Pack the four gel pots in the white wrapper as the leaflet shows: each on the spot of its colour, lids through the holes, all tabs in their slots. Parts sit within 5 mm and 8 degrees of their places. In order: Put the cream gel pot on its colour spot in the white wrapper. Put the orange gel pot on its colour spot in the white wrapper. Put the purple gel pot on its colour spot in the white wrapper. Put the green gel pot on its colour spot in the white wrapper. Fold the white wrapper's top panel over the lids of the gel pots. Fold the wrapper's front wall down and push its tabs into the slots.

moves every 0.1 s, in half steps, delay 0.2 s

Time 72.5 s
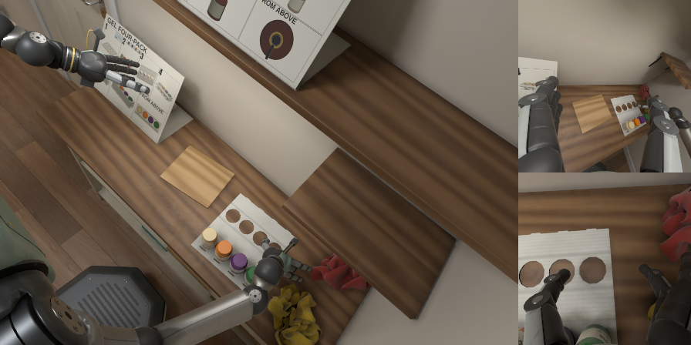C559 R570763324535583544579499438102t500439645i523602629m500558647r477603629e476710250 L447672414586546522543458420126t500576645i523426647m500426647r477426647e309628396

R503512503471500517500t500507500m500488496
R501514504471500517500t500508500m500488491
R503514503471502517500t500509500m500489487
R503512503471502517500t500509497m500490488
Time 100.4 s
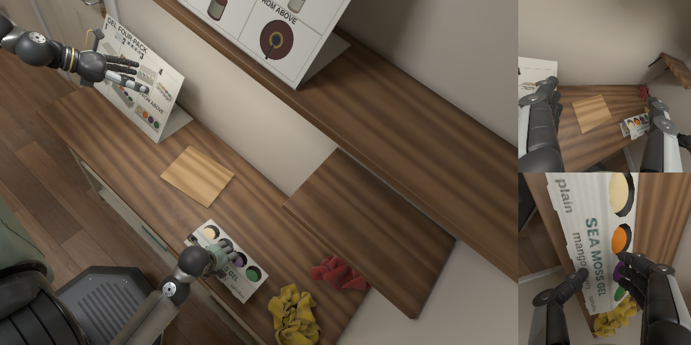C559 R519751312534591525562459567048t500464644i523530647m500530647r477530647e449710223 L447672414586545522543458420126t500576645i523426647m500426647r477426647e309628396

R519498518492500510500t500482498i500512500m500512500r500512500
R516500517489500513500t500483498i500512500m500511500r500512500
R515504513485500516500t500486498i500511500m500510500r500511500
R513506509486498518500t500491499m500507500
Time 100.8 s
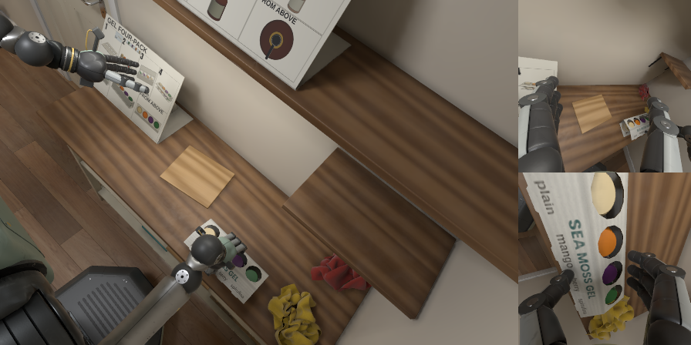C559 R523750316528594520564467569084t500442642i523544647m500544647r477544647e450712235 L447672414586545522543458420126t500576645i523426647m500426647r477426647e309628396

R508508508486498518500t500497501
R505510505486500518500t500501502
R505510503487500515500t500505503
R502506501492500510500t500508503
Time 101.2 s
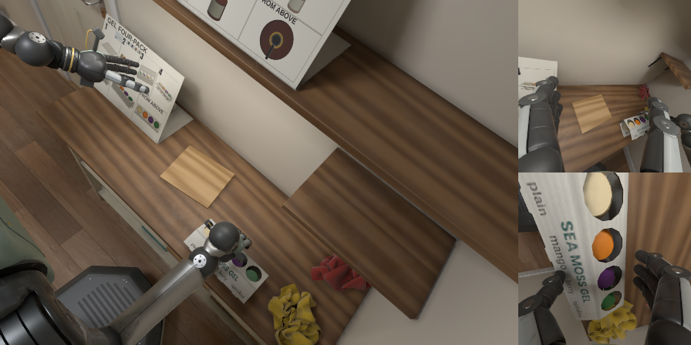C559 R525752319515599509567484573102t500432642i523552647m500552647r477552647e454713249 L447672414586545522543458420126t500576645i523426647m500426647r477426647e309628396

Rt500510502
Rt500510502
Rt500510501
Rt500509501
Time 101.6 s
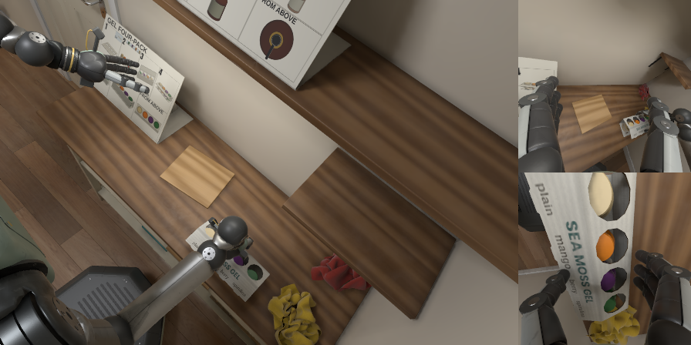C559 R526753319508600504567492573096t500439644i523552647m500552647r477553647e458713255 L447672414586545522543458420126t500576645i523426647m500426647r477426647e309628395

R501500498
Rt500506501
hold
Rt500504500
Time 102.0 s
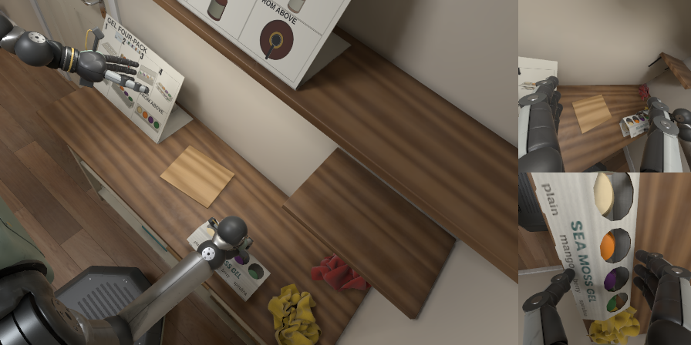C559 R525753319508600504568492573089t500446645i523552647m500552647r477553647e458713255 L447672414586545522543458420126t500576645i523426647m500426647r477426647e309628395

hold
hold
Rt500501500
Ri500508500m500508500r500508500
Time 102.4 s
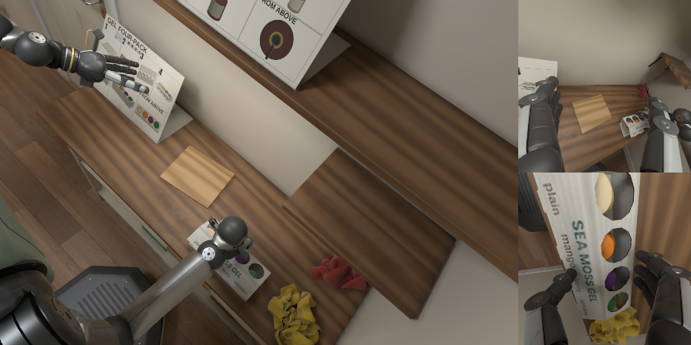C559 R526753319508600504568492573086t500448645i523552647m500552647r477553647e458713255 L447672414586545522543458420126t500576645i523426647m500426647r477426647e309628396

hold
Ri500508500m500507500r500508500
Ri500507500m500506500r500507500
Ri500506500m500506500r500506500
Ri500506500m500506500r500505500
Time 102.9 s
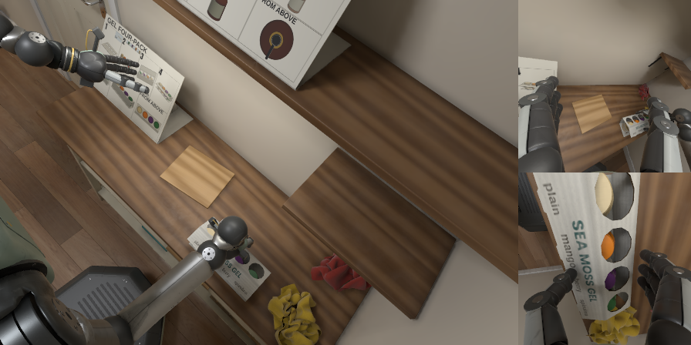C559 R526753319508600504568492573093t500448645i523560647m500559647r477560647e458713255 L447672414586545522543458420126t500576645i523426647m500426647r477426647e309628396

Rr500503499
Rm500503500
Rm500501500
hold
hold
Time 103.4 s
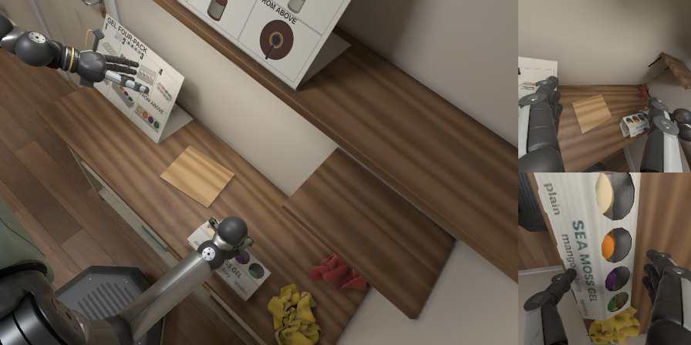C559 R526753319508600504568492573102t500448645i523568647m500567647r477567647e458713255 L447672414586545522543458420126t500576645i523426647m500426647r477426647e309628396

hold
R502504500495500503500
R502508500490500509500
R504510501488500511500
R504512501487500513500
R502512501487500513500
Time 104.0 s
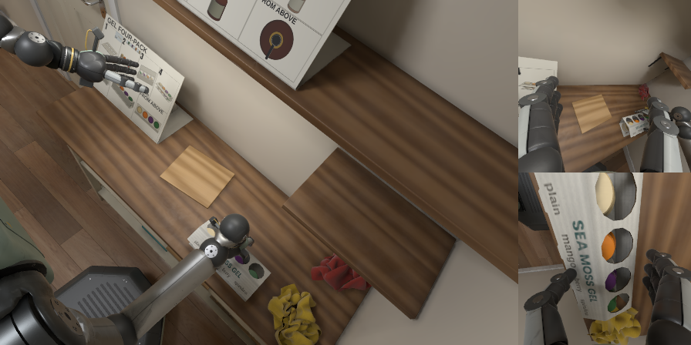C559 R526754319505600500568497574102t500448645i523568647m500568647r477567646e460713257 L447672414586545522543458420126t500576645i523426647m500426647r477426647e309628396

R502510500488500511500
hold
hold
R500500498500500500500
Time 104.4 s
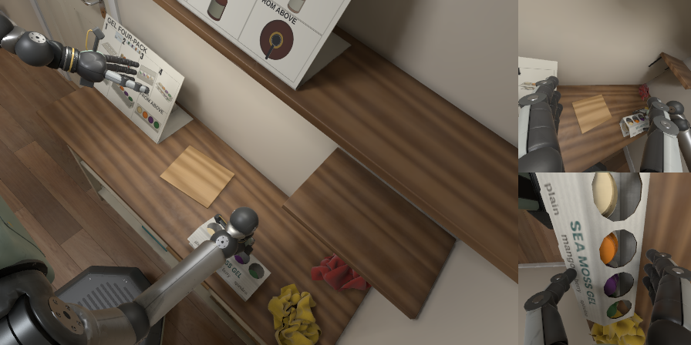C559 R526757320495599490567511573102t500448645i523568647m500568647r477567646e466711262 L447672414586545522543458420126t500576645i523426647m500426647r477426647e309628396

hold
R501500498
Ri500497500m500496500r500493501
hold
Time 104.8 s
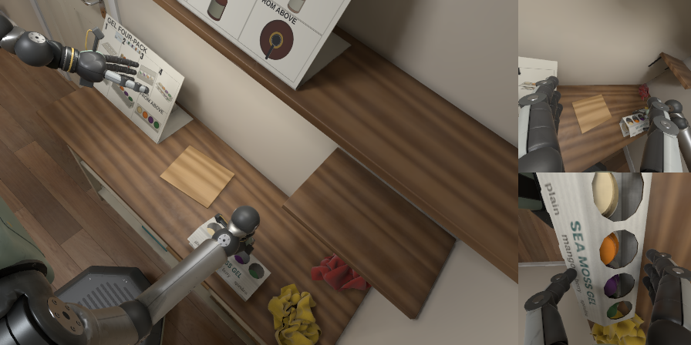C559 R526757320494599488567512573102t500448645i523568647m500568647r477567646e467711263 L447672414586545522543458420126t500576645i523426647m500426647r477426647e309628395

Ri500496500m500496500r500494500
Ri500496500m500495500r500495500
Ri500496500m500495500
Ri500496500m500495500
Ri500496500
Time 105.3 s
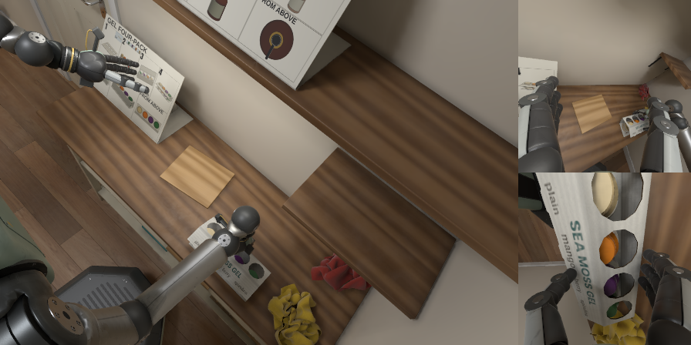C559 R526757319495599488567512573095t500448645i523562647m500561647r477559647e467711263 L447672414586545522543458420126t500576645i523426647m500426647r477426647e309628395

Ri500497499
Ri500497499
Ri500497499m500498499
Ri500496499m500497499
hold
Ri500497500m500499500
Rt500499500i500505501m500505501r500506500
Rt500499500i500505501
Rt500501500i500505501m500505501r500506500
Rt500501500i500506500m500505500r500505500
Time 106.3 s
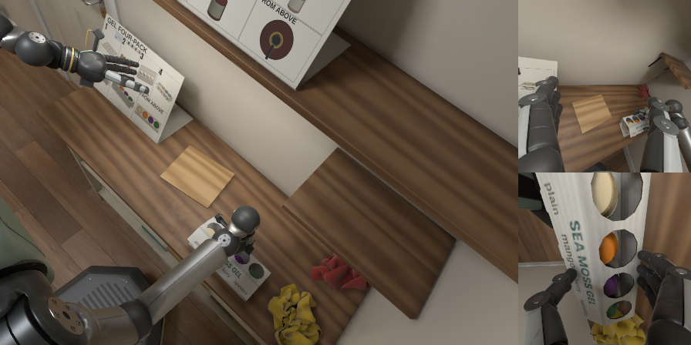C559 R526757320495599489567512573091t500448645i523556646m500557646r477559647e467711263 L447672414586545522543458420126t500576645i523426647m500426647r477426647e309628395

Ri500506500m500506500
hold
hold
hold
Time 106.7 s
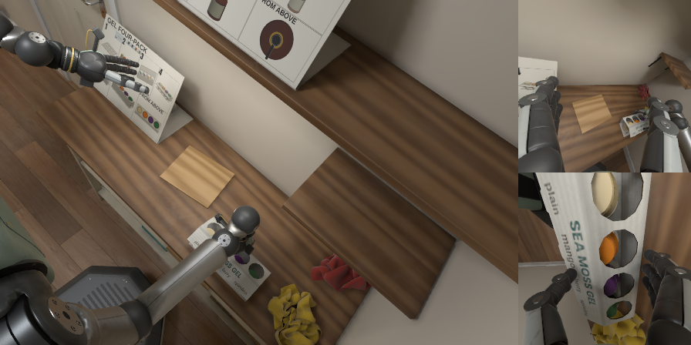C559 R526757319494599488567512573100t500448645i523565647m500566647r477567647e466711263 L447672414586545522543458420126t500576645i523426647m500426647r477426647e309628395

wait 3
R500502498499500502500t500501500
R500504498495500505500
R502504500
R501504498497500503500
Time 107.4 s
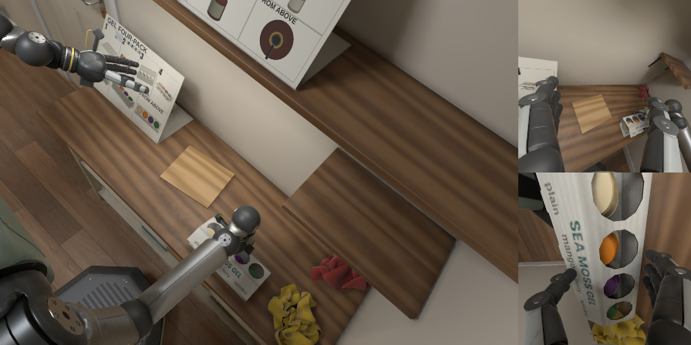C559 R526757319493599487567514573102t500448645i523566647m500567647r477567647e467711263 L447672414586545522543458420126t500576645i523426647m500426647r477426647e309628395

hold
hold
Ri500494500m500495500r500496500
hold
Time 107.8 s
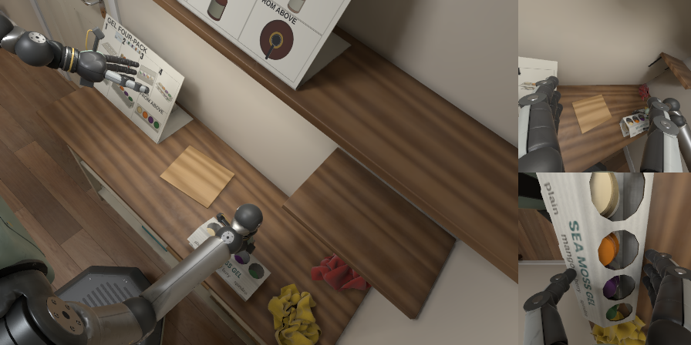C559 R526758320491598485567517572102t500447645i523566647m500567647r477567647e468710265 L447672414586545522543458420126t500576645i523426647m500426647r477426647e309628395

Ri500494500m500495500r500496500
Ri500493501m500495500r500495500
Ri500491501m500494500r500495500
Ri500489501m500494500r500495500
Ri500489501m500494500r500495500
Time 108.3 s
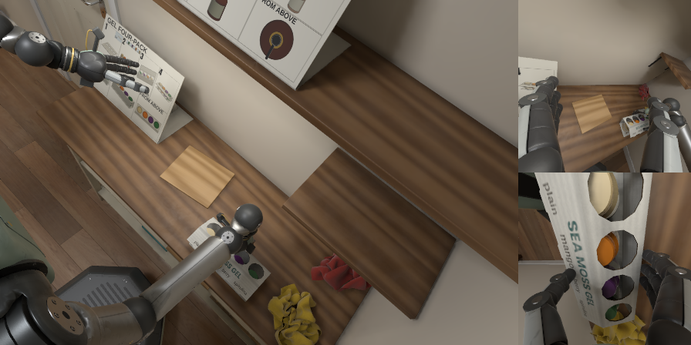C559 R526758320491598485567517572097t500446645i523561646m500561647r477562647e468710265 L447672414586545522543458420126t500576645i523426647m500426647r477426647e309628395

Ri500489500m500493499r500496499
Rm500493500
hold
hold
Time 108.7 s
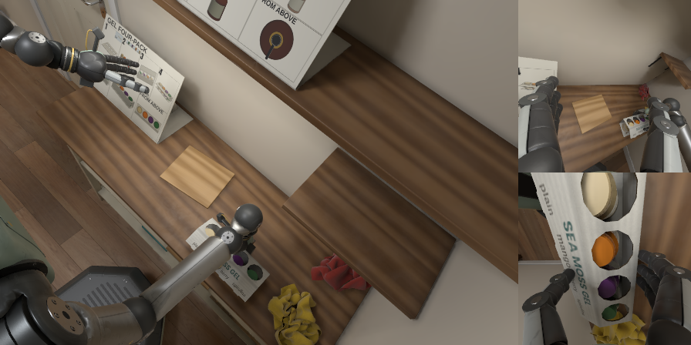C559 R526758320491598485567517572093t500445645i523555646m500555646r477556646e468710265 L447672414586545522543458420126t500576645i523426647m500426647r477426647e309628395

hold
R497500495502500500500
R494500493503500497500
R494500491
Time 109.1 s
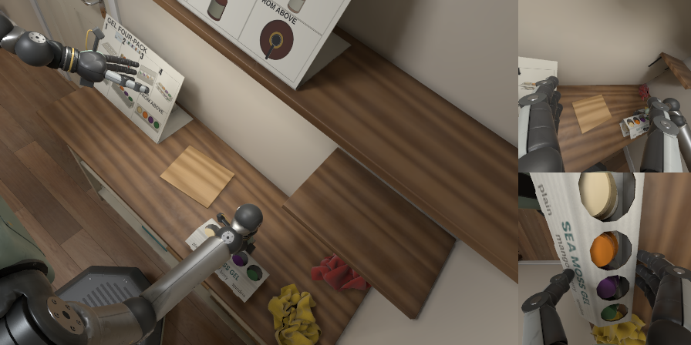C559 R526758320491598485567517572092t500444645i523553646m500554646r477555646e468710265 L447672414586545522543458420126t500576645i523426647m500426647r477426647e309628395

R494500491503498497500
R496502493507500494500
R497504497508500492500
R500506498510500491500
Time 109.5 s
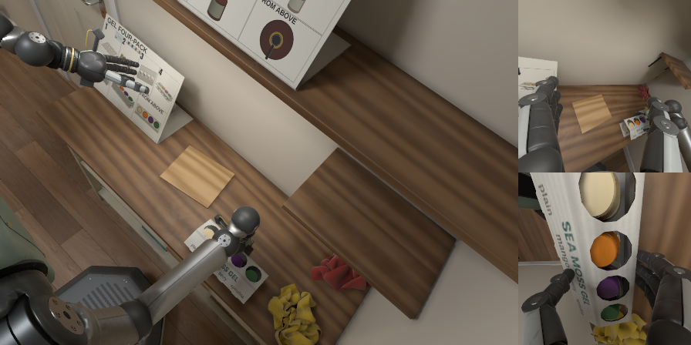C559 R525758319493599487567515573092t500445645i523553646m500554646r477555646e466711263 L447672414586545522543458420126t500576645i523426647m500426647r477426647e309627395

R501508498510500491500
R501508498508500492500i500506500m500506500r500502500
R502506500507500494500i500508500m500507500r500502501
R502504500i500509500m500507500
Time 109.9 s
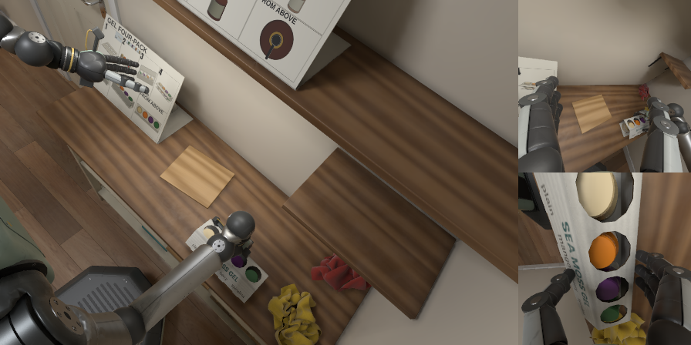C559 R526759319499600493568505573089t500446644i523552646m500553646r477555646e463712260 L447672414586545522543458420126t500576645i523426647m500426647r477426647e309627395

R502504500i500504500m500502500
Ri500499500m500499500
hold
hold
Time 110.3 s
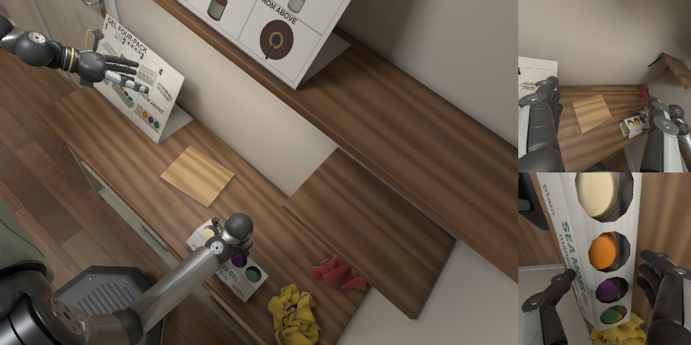C559 R526759319500600495568503573095t500447644i523560647m500559647r477558647e462712258 L447672414586545522543458420126t500576645i523426647m500426647r477426647e309628396

R499502494503500497500t500497501i500498500m500498500r500499500
R496504491505502495500t500496501i500495500m500495500r500496500
R496504491i500492500m500492500r500492499
R498500492t500499500i500490500m500490500r500490500
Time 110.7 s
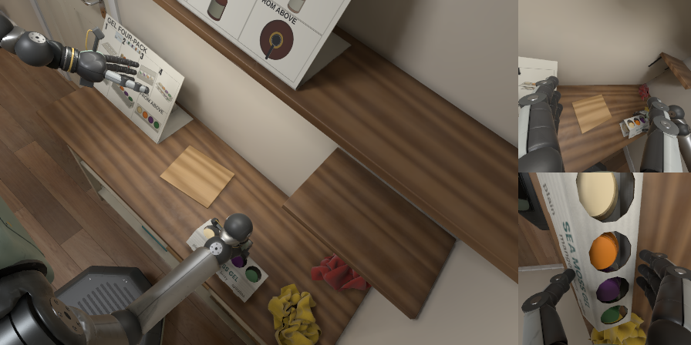C559 R525759318501600496568502573095t500445645i523558646m500558646r477557647e462712258 L447672414586545522543458420126t500576645i523426647m500426647r477426647e309628396

R499500494t500503500i500499500m500499500r500500501
Rt500510501i500500501m500499501r500500501
R499500494t500517501i500499501m500498501r500498501
Rt500514501r500496500
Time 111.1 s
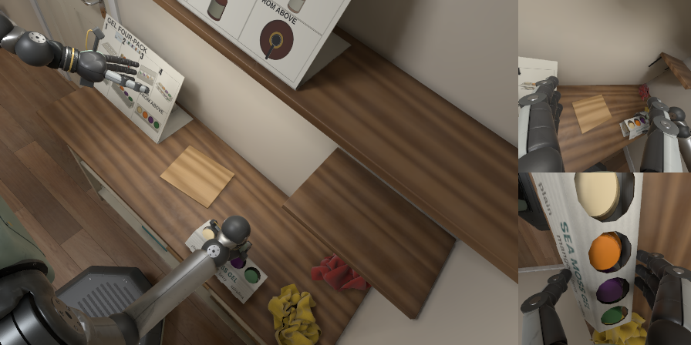C559 R525759318502600496569501573095t500441644i523553646m500553646r477554647e461713256 L447672414586545522543458420126t500576645i523426647m500426647r477426647e309628395

Ri500494500m500494500r500493500
Rt500510500i500492500m500492500r500492500
R500500498502500500500t500511500i500492500m500491500r500491500
Rt500512500i500492500r500491500
